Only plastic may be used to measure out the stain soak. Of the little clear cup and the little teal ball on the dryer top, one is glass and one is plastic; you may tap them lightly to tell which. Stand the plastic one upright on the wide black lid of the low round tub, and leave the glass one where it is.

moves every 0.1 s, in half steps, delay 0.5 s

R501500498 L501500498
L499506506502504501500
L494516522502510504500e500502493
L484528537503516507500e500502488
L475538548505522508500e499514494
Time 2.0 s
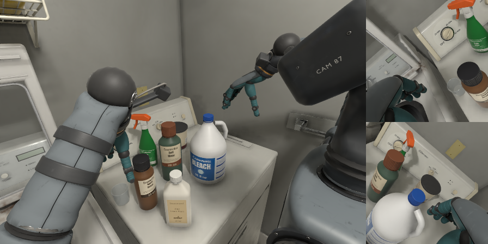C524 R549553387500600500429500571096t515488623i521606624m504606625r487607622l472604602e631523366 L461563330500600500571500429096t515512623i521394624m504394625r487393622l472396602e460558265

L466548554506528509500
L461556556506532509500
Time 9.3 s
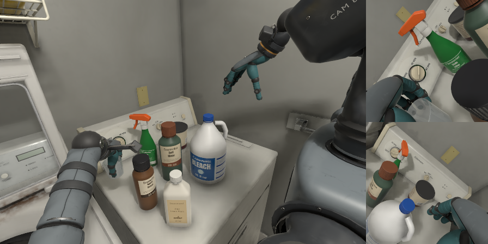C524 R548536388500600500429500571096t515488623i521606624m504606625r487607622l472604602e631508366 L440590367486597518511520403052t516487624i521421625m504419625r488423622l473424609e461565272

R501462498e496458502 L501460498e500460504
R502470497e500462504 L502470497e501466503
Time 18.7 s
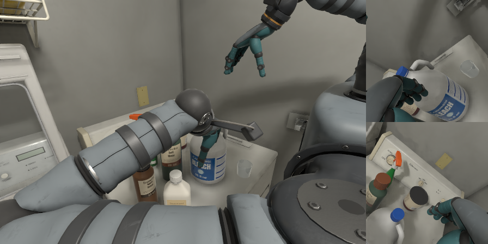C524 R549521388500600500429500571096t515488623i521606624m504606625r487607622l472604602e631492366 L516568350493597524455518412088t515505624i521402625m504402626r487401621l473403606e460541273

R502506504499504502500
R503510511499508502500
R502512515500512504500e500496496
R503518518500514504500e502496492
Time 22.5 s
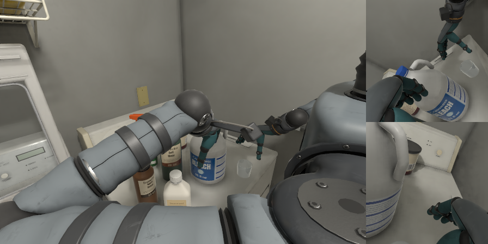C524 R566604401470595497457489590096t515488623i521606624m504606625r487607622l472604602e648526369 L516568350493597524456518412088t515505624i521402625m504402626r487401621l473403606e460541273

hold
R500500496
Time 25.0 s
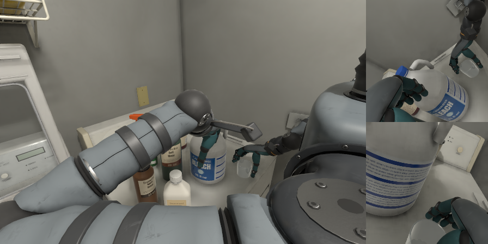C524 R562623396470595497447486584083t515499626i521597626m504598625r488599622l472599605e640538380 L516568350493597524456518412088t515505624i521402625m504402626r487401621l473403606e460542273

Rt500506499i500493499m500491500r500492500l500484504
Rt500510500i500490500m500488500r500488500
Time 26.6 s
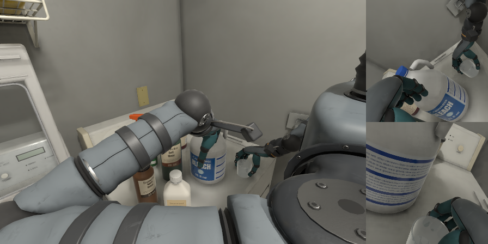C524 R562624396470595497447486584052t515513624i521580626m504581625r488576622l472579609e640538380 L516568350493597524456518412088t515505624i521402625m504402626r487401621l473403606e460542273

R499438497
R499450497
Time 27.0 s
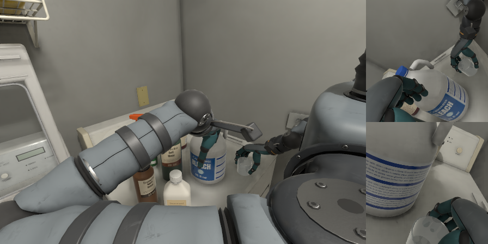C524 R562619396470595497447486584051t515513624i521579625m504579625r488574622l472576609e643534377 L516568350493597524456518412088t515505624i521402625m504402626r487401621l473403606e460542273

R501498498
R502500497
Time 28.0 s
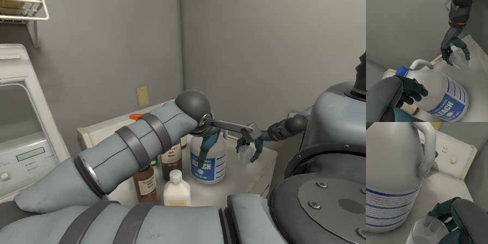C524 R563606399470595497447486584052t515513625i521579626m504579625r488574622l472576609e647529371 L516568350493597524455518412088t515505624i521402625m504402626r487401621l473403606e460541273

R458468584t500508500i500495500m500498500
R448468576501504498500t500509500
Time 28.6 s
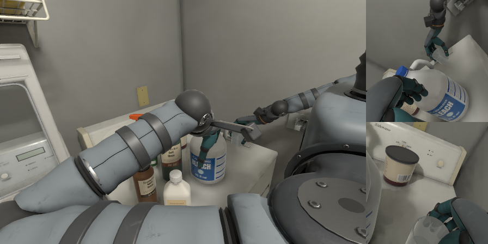C524 R559599427469595498450486585052t516512624i521579625m504579625r488574622l472576609e640533379 L516568350492597524456518412088t515505624i521402625m504402626r487401621l473403606e460541273

R417472547503504499500i500496500m500498500e405526540
R413474543m500499500
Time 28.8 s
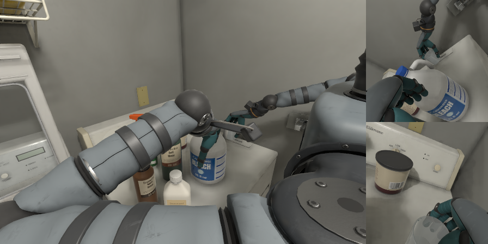C524 R553596435470595498451486586052t515513625i521579625m504579625r488574622l472576609e635538384 L516568350492597524456518412088t515505624i521402625m504402626r487401621l473403606e460541273

R410476539503504499500t500508500
R407478532503504499500m500498500
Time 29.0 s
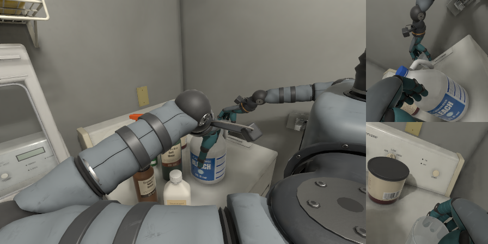C524 R545593443469595499452486587051t515513625i521579625m504579625r488573622l472575609e627544389 L516568350492597524456518412088t515505624i521402625m504402626r487401621l473403606e460541273

R404480526502504501500t500507500
R401484519503504499500
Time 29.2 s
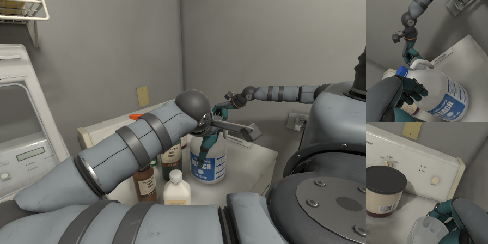C524 R536590449469595499453486587052t515512624i521578625m504579625r488573622l472575609e617546393 L516568350492597524456518412088t515505624i521402625m504402626r487401621l473403606e460541273

R401488512503506499500t501506499
R413496500
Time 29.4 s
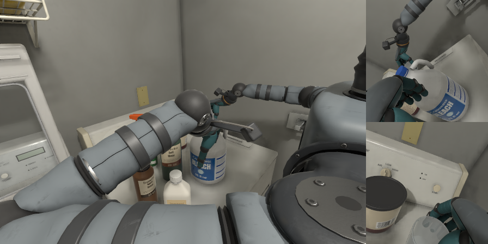C524 R526588454470595499453486587052t515512624i521579626m504579625r488573622l472575609e606548396 L516568350492597524456518412088t515505624i521402625m504402626r487401621l473403606e460541273

R425500492503504499500t501505500
R446504488503504499500
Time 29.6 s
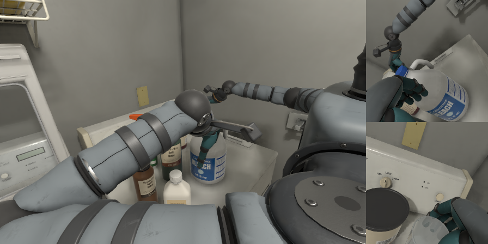C524 R516585458469595499455486588052t515512625i521579626m504579625r488573622l472575609e594548398 L516568350492597524456518412088t515505624i521402625m504402626r487401621l473403606e460541273

R465504485
R486502489
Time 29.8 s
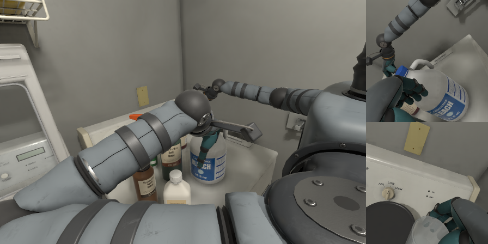C524 R505584460470595499456487589052t515512625i521579626m504579625r488573622l472575609e581547397 L516568350492597524456518412088t515505624i521402625m504402626r487401621l473403606e460541273

R497498493502502501500t500507499
R505498496502502501500t500508499
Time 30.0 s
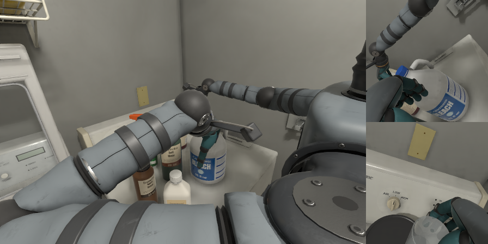C524 R497584460469595499457487589052t515512624i521579626m504579625r488573622l472575609e575546396 L515568350492597524456518412088t515505624i521402625m504402626r487401621l473403606e460541273

hold
Rt500506500
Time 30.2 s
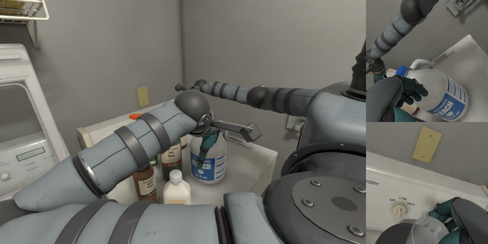C524 R489585459470595500458487590052t515512625i521579626m504579625r488573622l472575609e565545393 L515568349493597524456518412088t515505624i521402625m504402626r487401621l473403606e460541273

Rt500505500
Rt500504500i499497500m500499500
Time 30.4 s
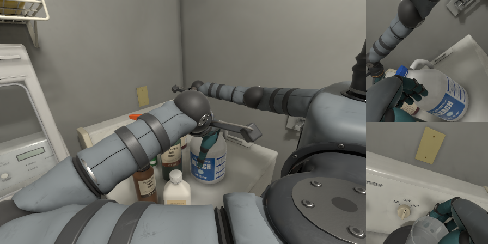C524 R488585459470595501458486590052t515512625i521579626m504579625r488573622l472575609e564545392 L516568349493597524455518412088t515505624i521402625m504402626r487401621l473403606e460541273

R504498493
R505498491
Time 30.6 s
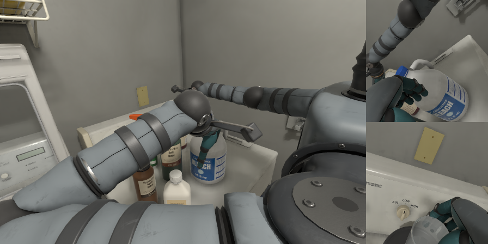C524 R488585459469595501459486590052t515512624i521579626m504579625r488573622l472575609e565545392 L516568349493597524455518412088t515505624i521402625m504402626r487401621l473403606e460541273

Rt500507499
Ri500496499
R504498493
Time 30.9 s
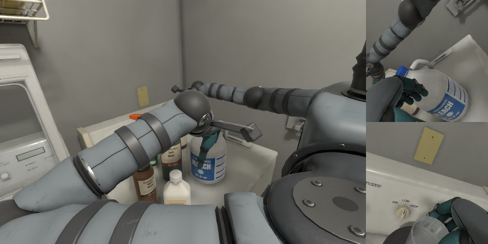C524 R488585459469595501459486590052t515512625i521579626m504579625r488573622l472575609e565545392 L516568349493597524456518412088t515505624i521402625m504402626r487401621l473403606e460541273

Rt500505500
R503502495
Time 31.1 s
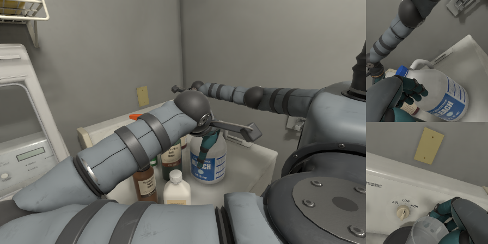C524 R488585459470595501459486590052t515511625i520579626m504579626r488573622l472575609e565545393 L516568349493597524456518412088t515505624i521402625m504402626r487401621l473403606e460541273

R502510497t500506500
R502522497t500508500m500498499
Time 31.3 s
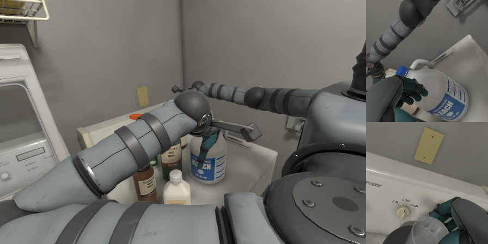C524 R488585459470595501459486590052t515512624i520579626m504579626r488573622l472575609e566545393 L516568349493597524456518412088t515505624i521402625m504402626r487401621l473403606e460541273

R502530497
R503530495
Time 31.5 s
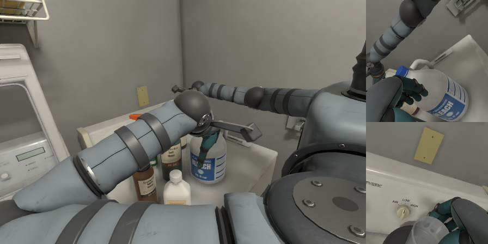C524 R488585459469595501459486590052t515512624i521579625m504579626r488573622l472575609e566545393 L516568349493597524456518412088t515505624i521402625m504402626r487401621l473403606e460541273

R501518494
R503508495
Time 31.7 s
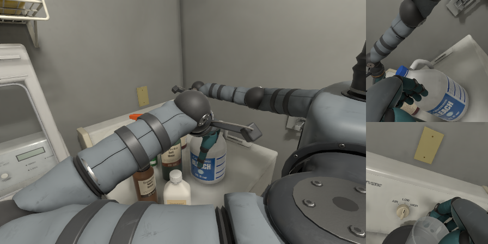C524 R488587459470595501459486590052t515512624i521579625m504579626r488573622l472575609e565546392 L516568349493597524456518412088t515505624i521402625m504402626r487401621l473403606e460541273

hold
hold
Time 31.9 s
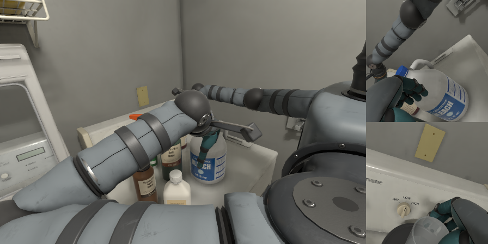C524 R488590459470595501459486590052t515512625i521579625m504579625r488573622l472575609e564547392 L516568349493597524456518412088t515505624i521402625m504402626r487401621l473403606e460541273

hold
hold
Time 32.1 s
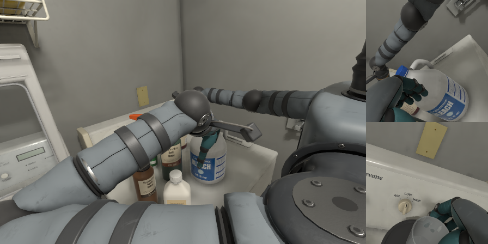C524 R488593459470595501459486590052t515512625i521579625m504579625r488573622l472575609e563548391 L516568350493597524456518412088t515505624i521402625m504402626r487401621l473403606e460541273

Rt500504500i500497500m500499500
Rt500501500i500499500m500499500
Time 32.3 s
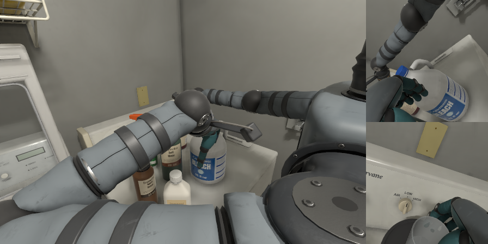C524 R488593460469595501459486590052t515512625i521579625m504579625r488573622l472575609e563548391 L516568349493597524456518412088t515505624i521402625m504402626r487401621l473403606e460541273

Rt500499500i500501500m500501500r500501500l500501500
Rt500498500i500502500m500502500r500502500l500502500
Rt500498500i500502500m500503500r500503500l500503500
Rt500497500i500503500m500503500r500504500l500504500
Rt500493500i500508500m500508500r500512500l500511500
Rt500489500i500513500m500512500r500519500l500515498
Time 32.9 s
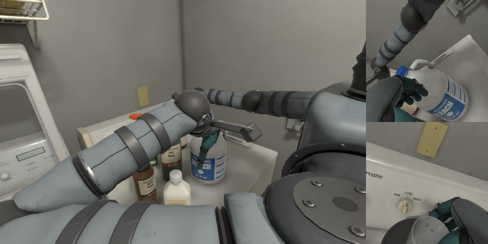C524 R488593460470595501459486590053t515512625i521580625m504579625r488573622l472575609e563548391 L516568349493597524456518412088t515505624i521402625m504402626r487401621l473403606e460541273

Rt500487500i500513500m500514500r500517500l501515497
Ri500509500r500513500
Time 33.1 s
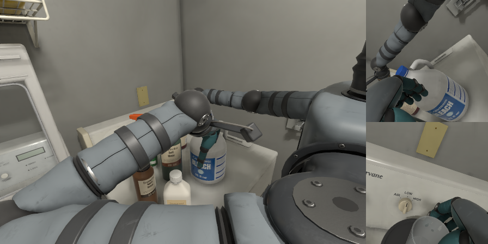C524 R488593460470595501459486590055t515511625i521581625m504581625r488574622l472576609e563548391 L516568349493597524456518412088t515505624i521402625m504402626r487401621l473403606e460541273

hold
Rl499503499
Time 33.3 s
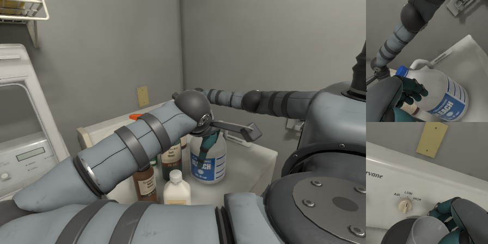C524 R488593460470595501459486590059t515509625i521583625m504583625r488577622l472579609e563548391 L516568349493597524456518412088t515505624i521402625m504402626r487401621l473403606e460541273

R504490493l499502499
R502476492t500501500
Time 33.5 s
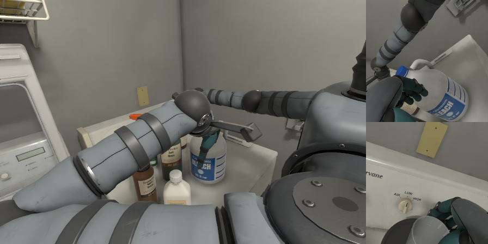C524 R488593460470595501459486590075t515502625i521592626m504591625r488590622l472590608e563548391 L516568349493597524456518412088t515505624i521402625m504402626r487401621l473403606e460541273

R505456491
R509434489l500502499
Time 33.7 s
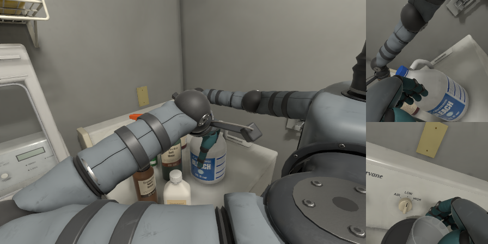C524 R488593460470595501459486590087t515495625i521598625m504598625r488597622l473596606e563548391 L516568349493597524456518412088t515505624i521402625m504402626r487401621l473403606e460541273

R511422486e518468513
R514420481e519466514
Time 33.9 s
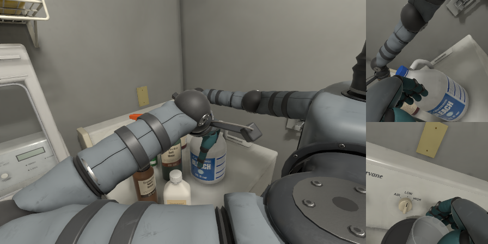C524 R488593460470595501459486590088t515495625i521598625m504598625r488599622l472597606e563548391 L516568349493597524456518412088t515505624i521402625m504402626r487401621l473403606e460541273

R518424474e524470515
R525430466
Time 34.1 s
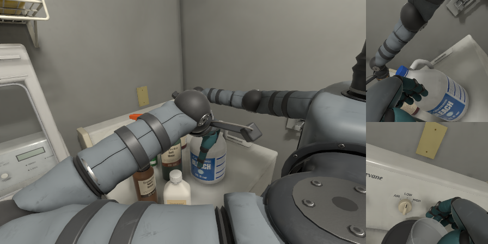C524 R488590459470595501459486590088t515495625i521598625m504598625r488599622l472597606e564546392 L516568350493597524456518412088t515505624i521402625m504402626r487401621l473403606e460541273

R529442464
R528456466
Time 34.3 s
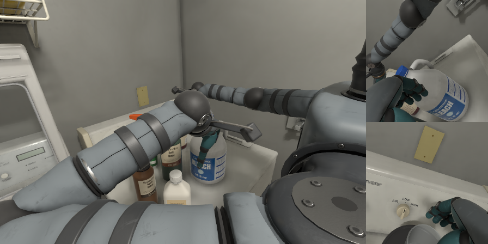C524 R489582459469595502459485590087t515496625i521598625m504598625r488599622l473597606e567543394 L516568350493597524456518412088t515505624i521402625m504402626r487401621l473403606e460541273

R521474473
R511490486
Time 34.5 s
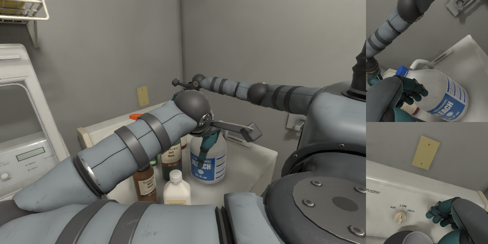C524 R490573457469595502459485590087t515496625i521598625m504598625r488599622l473597606e571540396 L516568349493597524455518412088t515505624i521402625m504402626r487401621l473403606e460541273

hold
hold
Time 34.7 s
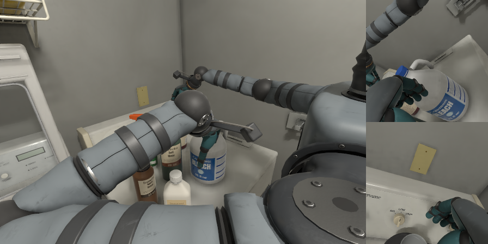C524 R493566453469595502459485590087t515496625i521598625m504598625r488599622l473597606e577538397 L516568349493597524456518412088t515505624i521402625m504402626r487401621l473403606e460541273

hold
hold
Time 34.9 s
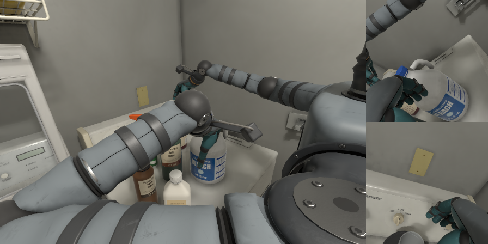C524 R496562450469595502459485590087t515496625i521598625m504598625r488599622l473597606e580538398 L516568349493597524456518412088t515505624i521402625m504402626r487401621l473403606e460541273

hold
R499498497
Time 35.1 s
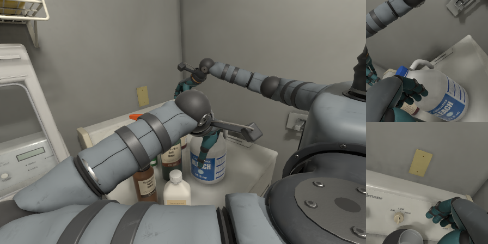C524 R496562449469595502459485590087t515496625i521598625m504598625r488599622l473597606e580538398 L516568350493597524456518412088t515505624i521402625m504402626r487401621l473403606e460541273

hold
hold
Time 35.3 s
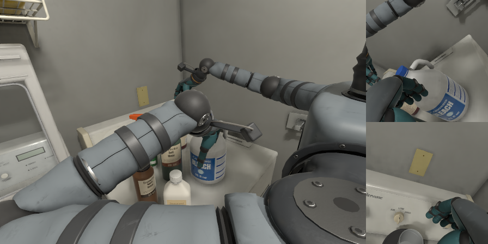C524 R496562449469595501459486590087t515496625i521598625m504598625r488599622l473597606e580538398 L516568350493597524456518412088t515505624i521402625m504402626r487401621l473403606e460541273

hold
hold
hold
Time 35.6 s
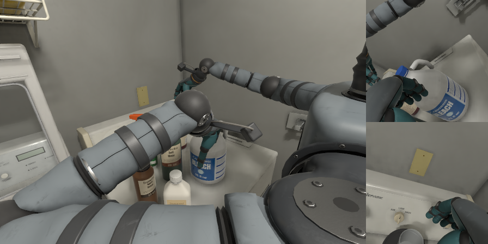C524 R496562449469595501459486590087t515496625i521598625m504598625r488599622l473597606e580538398 L516568349493597524456518412088t515505624i521402625m504402626r487401621l473403606e460541273

hold
hold
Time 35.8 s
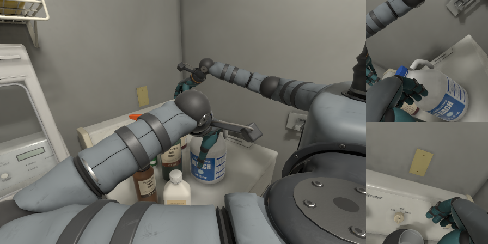C524 R496562450469595501459486590087t515496625i521598625m504598625r488599622l473597606e580538398 L516568350493597524456518412088t515505624i521402625m504402626r487401621l473403606e460541273

hold
hold
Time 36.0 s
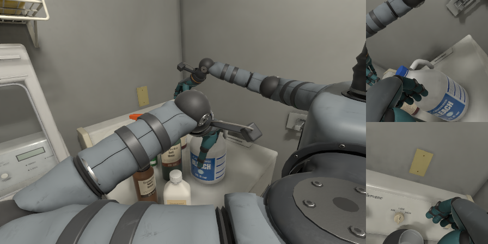C524 R496562450469595501459486590087t515496625i521598625m504598625r488599622l473597606e580538398 L516568350493597524456518412088t515505624i521402625m504402626r487401621l473403606e460541273

hold
hold
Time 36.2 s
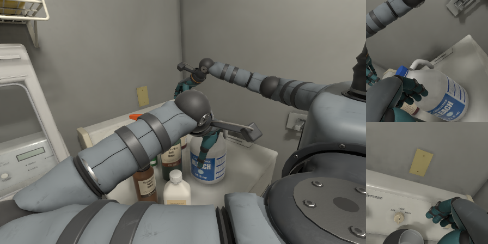C524 R496562450469595501459486590087t515496625i521598625m504598625r488599622l473597606e580538398 L516568350493597524456518412088t515505624i521402625m504402626r487401621l473403606e460541273

hold
hold
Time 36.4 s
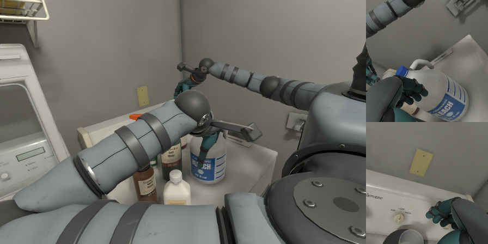C524 R496562450469595501459486590087t515496625i521598625m504598625r488599622l473597606e580538398 L516568350493597524456518412088t515505624i521402625m504402626r487401621l473403606e460541273

done
